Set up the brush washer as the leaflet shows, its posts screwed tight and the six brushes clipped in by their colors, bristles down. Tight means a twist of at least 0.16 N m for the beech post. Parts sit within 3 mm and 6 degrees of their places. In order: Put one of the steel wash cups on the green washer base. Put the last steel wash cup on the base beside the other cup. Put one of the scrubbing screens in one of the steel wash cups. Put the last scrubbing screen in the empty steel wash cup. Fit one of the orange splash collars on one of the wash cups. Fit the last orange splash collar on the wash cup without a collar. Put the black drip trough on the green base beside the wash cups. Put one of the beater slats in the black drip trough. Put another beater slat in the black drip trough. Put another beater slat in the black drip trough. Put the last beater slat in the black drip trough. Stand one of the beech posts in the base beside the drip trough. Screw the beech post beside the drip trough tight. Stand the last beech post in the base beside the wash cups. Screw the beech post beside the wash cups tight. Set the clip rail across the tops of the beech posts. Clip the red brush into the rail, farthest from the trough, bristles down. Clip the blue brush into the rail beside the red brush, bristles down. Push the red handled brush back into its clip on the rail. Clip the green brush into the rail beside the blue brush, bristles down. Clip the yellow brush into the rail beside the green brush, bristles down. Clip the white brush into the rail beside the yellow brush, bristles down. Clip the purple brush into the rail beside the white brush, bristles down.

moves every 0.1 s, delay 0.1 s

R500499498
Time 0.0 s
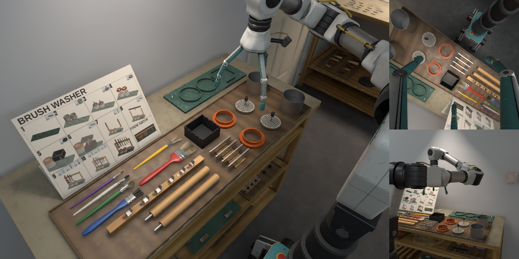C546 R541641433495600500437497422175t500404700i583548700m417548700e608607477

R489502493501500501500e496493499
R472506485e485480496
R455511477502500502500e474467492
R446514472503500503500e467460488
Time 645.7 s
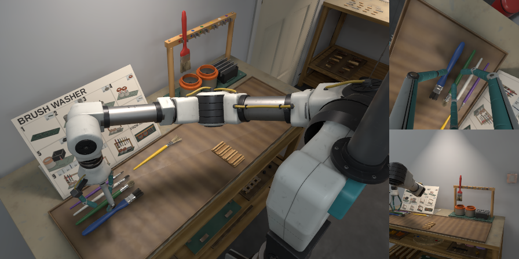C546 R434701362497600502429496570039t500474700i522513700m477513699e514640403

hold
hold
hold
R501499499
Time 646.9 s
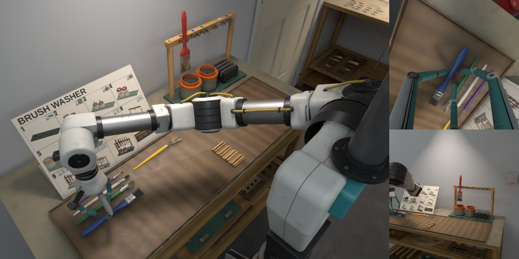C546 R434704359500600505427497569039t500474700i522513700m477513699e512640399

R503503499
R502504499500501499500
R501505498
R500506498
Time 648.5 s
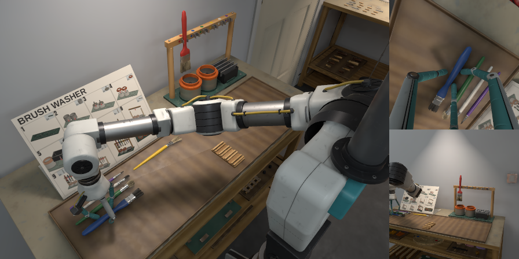C546 R435710359501600505428497569039t500474700i522513700m477513699e513642398

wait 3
R500499498
Ri501500500
R499500498
R499501498
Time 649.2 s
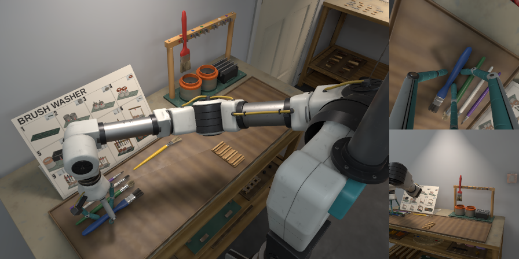C546 R435710358501600505428497569039t500474700i523513699m477513699e513642398

hold
R499501498
R500499499
hold
Rm501501500
Ri501501501
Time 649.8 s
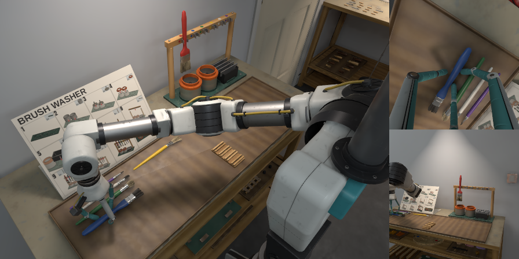C546 R435710358501600505428497569039t500474700i522513699m477513699e512642397

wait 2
Rt500504500i497499500m503498500
R500500499t500506500i495497500m504497500
hold
Rt500505500i495497500m504497500
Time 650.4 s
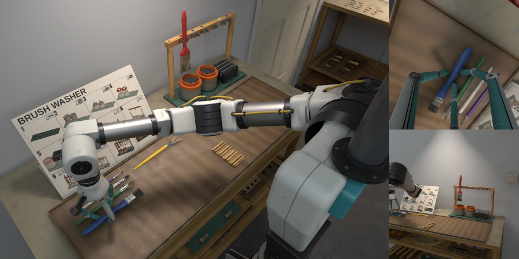C546 R435710358501600505428497569032t500479700i520511700m480512699e513642398

Rt500501500i498499500m501499500
Rt500506498i493496498m506496498
Rt500510497i488493496m511494496
Ri488493496
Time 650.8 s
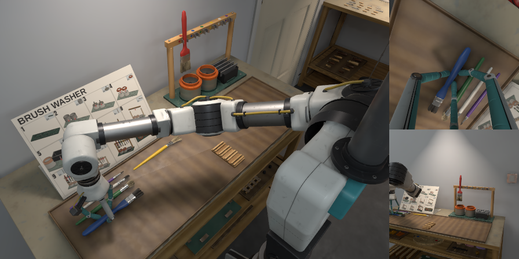C546 R434710358501600505428497569022t500482699i515509699m485509698e513642397

Rt500509497i493494497m507495498
Rt500510497i498493498m502494499
Ri499493499
Rt500508498m501493499
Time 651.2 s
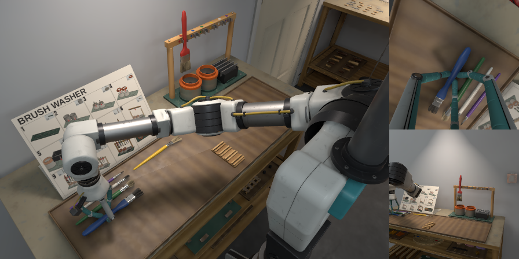C546 R435710358501600505428497569015t500484699i510509698m490508697e513642397

hold
hold
R501495499
R501491501499501501500t500509497i499493499m501493499
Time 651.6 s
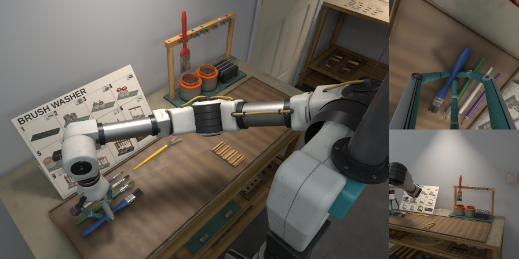C546 R434710358501600505428497569015t500483699i510508698m490508697e512642397

R502485505
R505480511498502503500i500492499m500493499
R508474520496504504500
R511469529494505506500
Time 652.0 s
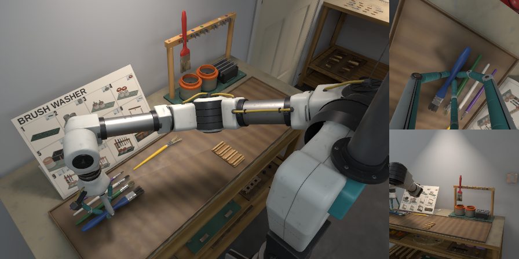C546 R435706360499600503429497570016t500482699i510507698m489507698e513641400

R514465538493507508500t500510497i501493499m500494499
R515463544492507510500e536506548
R517465548491508511500
R518468551490509512500
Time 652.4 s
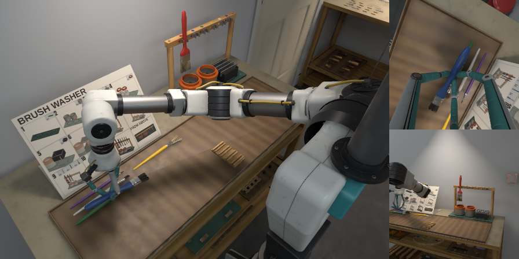C546 R438695372490599496435496576016t500482699i510507698m489507698e522642414

R518471552491509513500
R518473552491509514500
R519476551492509514500e555514534
R520478550493510515500
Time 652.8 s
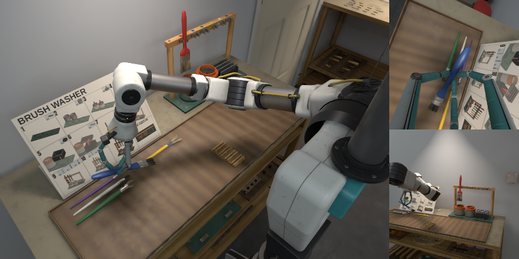C546 R443686388474596487443496582016t500482699i510507698m489507698e537645429

R521481550494511515500
R521482549495511516500
R522483549495511516500
R522484548496512516500e562515514
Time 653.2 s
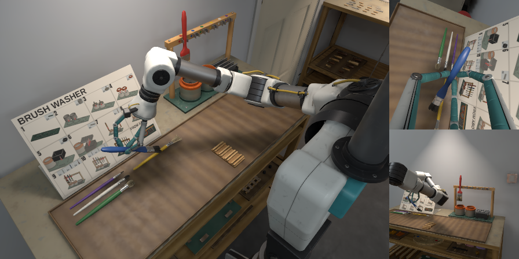C546 R448680404457589485454493589016t500482699i510507698m489507698e556650438

R524484547497512516500
R525484545498513517500
R527484544499513517500
R528484543500513517500
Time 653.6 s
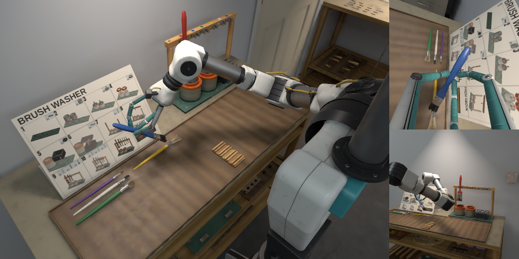C546 R454675420439579488468490594016t500482699i510507698m489507698e575654442

R528484542500514516500
R528484540501514516500e561507494
R528484538501514516500
R527484538502514516500
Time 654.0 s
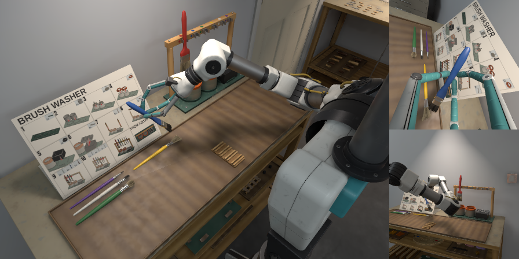C546 R462670434425566499485486598016t500482699i510507698m489507698e595656443

R527484539502515516500
R527484541502515516500
R528483541502515515500
R530481539502515515500
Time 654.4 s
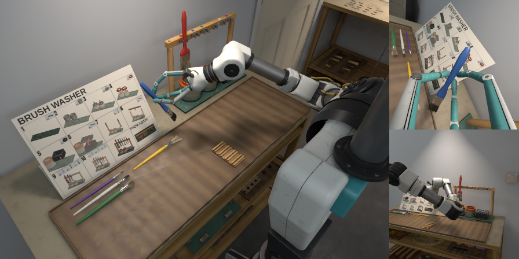C546 R470664448416552512504483598016t500482699i510507698m489507698e613657440

R530480540502515514500e543497485
R530480540502515514500
R531482541502514513500
R532483540503514513500
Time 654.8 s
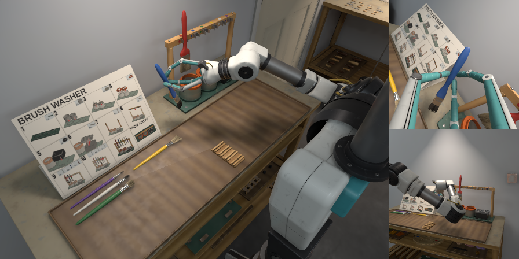C546 R479658463412538527523484596016t500482699i510507698m489507698e626656436

R533484538503514512500
R533483538502515512500
R533483540502515511500
R533483543501515511500
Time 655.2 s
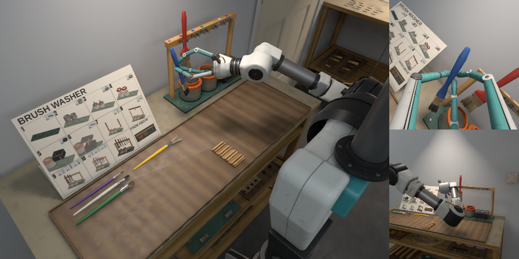C546 R489652476413526541539486591016t500482699i510507698m489507698e636656430

R533484544502515510500
R533485544501515510500
R531487544501515510500
R529489544501515510500
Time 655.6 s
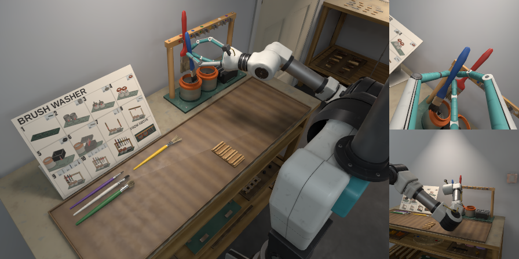C546 R500647492418516555554490583016t500482699i511507698m489507698e640660424

R525489545501515509500
R521490543501514509500
R515490539501512508500
R509493533501510506500
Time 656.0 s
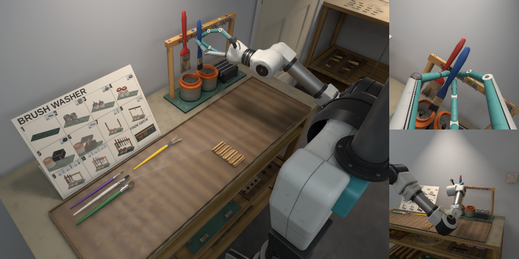C546 R508643507426507567567496574016t500482699i511507698m489507698e637667419

R503494526501507504500
R498496518
R497497510500502501500
R497498504
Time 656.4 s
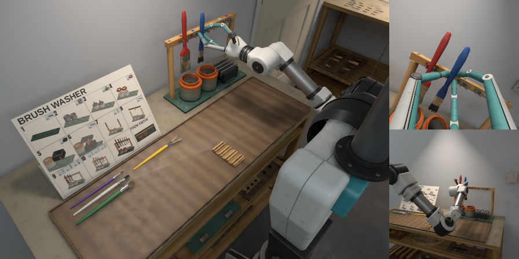C546 R509642517431504572572499569016t500482699i511507698m489507698e631671419

hold
hold
hold
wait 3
R500498497
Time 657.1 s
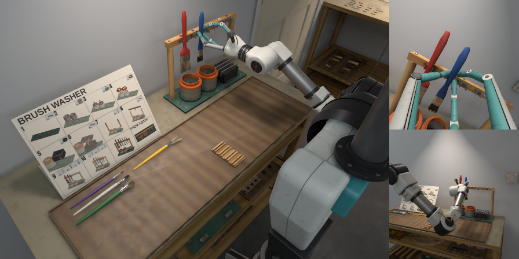C546 R509642518432504573573499568016t500482699i511507698m489507698e629672420

hold
hold
R499498498
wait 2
R500498498
